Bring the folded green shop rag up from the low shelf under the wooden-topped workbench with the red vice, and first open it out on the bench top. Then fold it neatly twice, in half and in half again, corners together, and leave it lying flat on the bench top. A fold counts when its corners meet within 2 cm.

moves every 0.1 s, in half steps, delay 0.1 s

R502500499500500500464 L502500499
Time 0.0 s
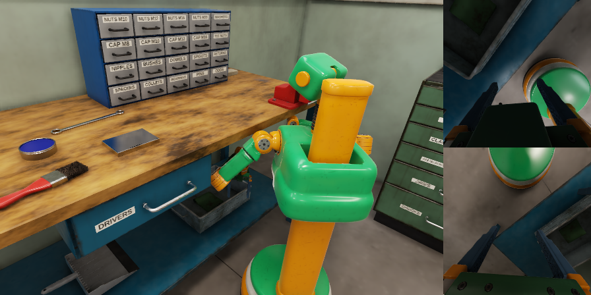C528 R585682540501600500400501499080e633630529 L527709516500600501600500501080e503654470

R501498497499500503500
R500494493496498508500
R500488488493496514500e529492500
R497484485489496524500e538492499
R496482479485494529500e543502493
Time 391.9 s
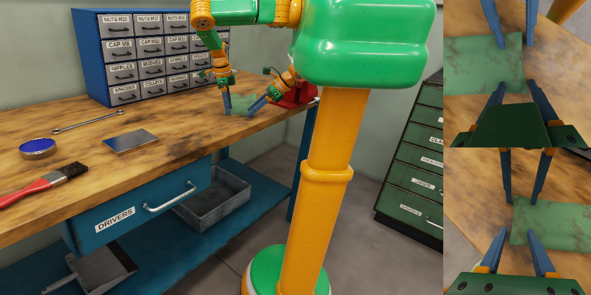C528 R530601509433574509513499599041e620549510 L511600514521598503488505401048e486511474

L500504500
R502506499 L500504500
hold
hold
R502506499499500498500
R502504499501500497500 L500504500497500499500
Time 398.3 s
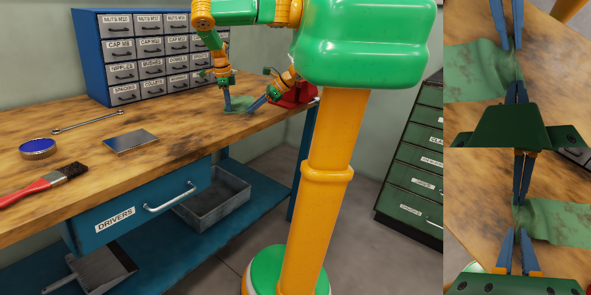C528 R530601513433573514512492599011e620549510 L511600517521598504488506401002e486511477

hold
R503504501501500497495
hold
hold
hold
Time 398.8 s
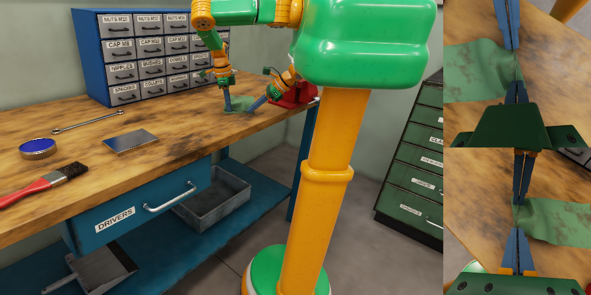C528 R530601513433573514512492599002e620549510 L511600517521598504488506401002e486511477

hold
R502504499
R502504496 L501504497
R502504492497500499500 L500502493503500501500
R501502487 L498502487
R501502483496500498500 L499502484
R500502481 L500502481502500499500
R501502483 L501502483
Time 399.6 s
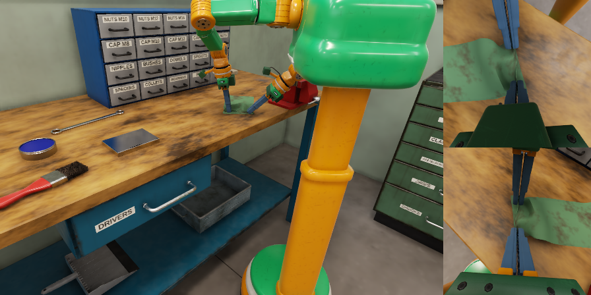C528 R530601511434574513512493599002e620550510 L511600515521598505488508401002e486510474

R500502486 L500500486
R500502488499500498500 L501502490
L501502494
hold
hold
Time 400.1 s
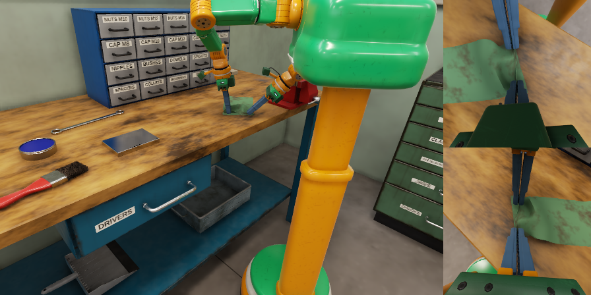C528 R530601508434574513512494599002e619550509 L511600512522597506488509401002e486510471

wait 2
L500498493501500502514
L501496490501500504530
R502500496 L500496486499498506500
R503498498 L502494484497498507512
R502498499 L501488487497500507500
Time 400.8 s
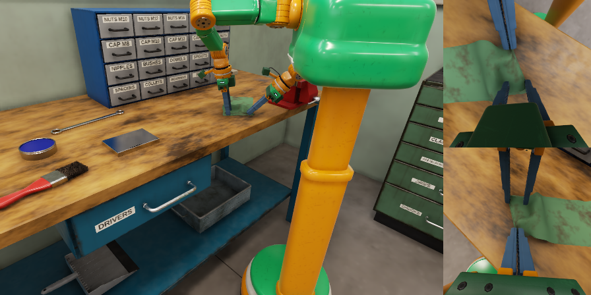C528 R530601508434574512512494599002e619550509 L510600510519598506488508401032e487509469

R502498499 L503484493497500509504
L504484499498500511500
R502498499 L503484505498500511500
L502486503
R502498499 L502492503499500503500
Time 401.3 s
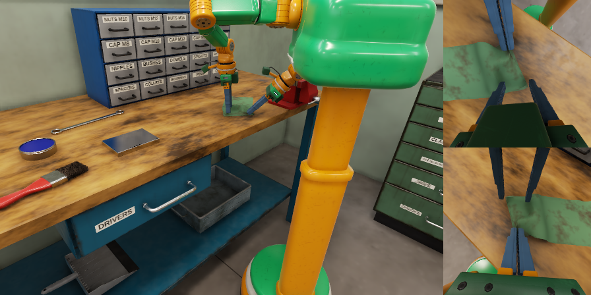C528 R530600508434574512512494599002e619550509 L510596509510599503488504401048e487509469

hold
L502498499
hold
hold
L502502496499490503497
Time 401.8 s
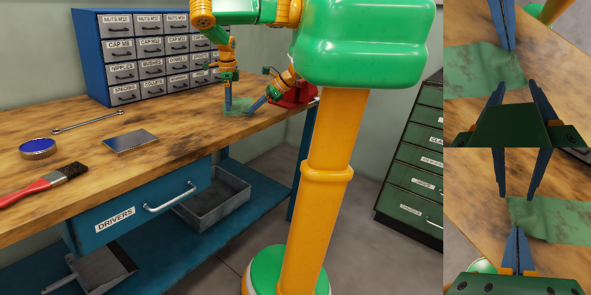C528 R530600508434574512512494599002e619550509 L510595510509600503488504401048e487509469

L503504493499480503500
L504508492499474503500
L502510492501474502493
L502512492500478500500
L503514493500482500500
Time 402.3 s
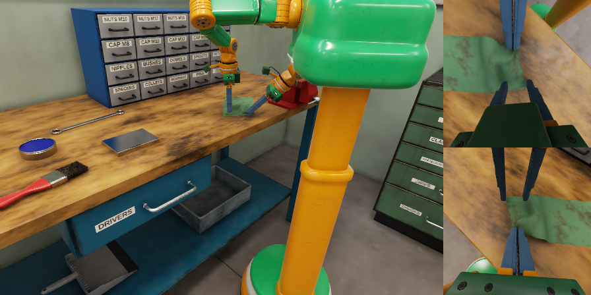C528 R530600508434574512512494599002e619550509 L510596509507600504505504400038e487509469

L502512496
L502508499
hold
hold
L502500496
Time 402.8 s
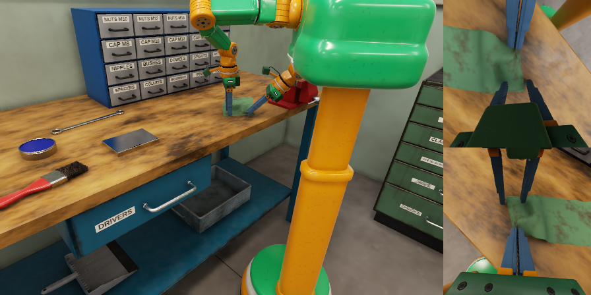C528 R530600508434574512512494599002e619550509 L510599509507600504513504401038e486509470

hold
hold
L502506499
L503510501
L503510501
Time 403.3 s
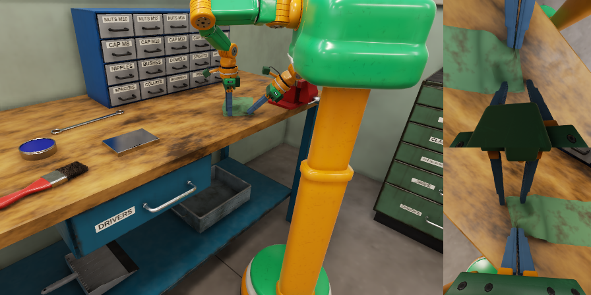C528 R530600508434574512512494599002e619550509 L510600508507600504513504401038e486509471

L502510499
L501508497
hold
hold
L502506499
hold
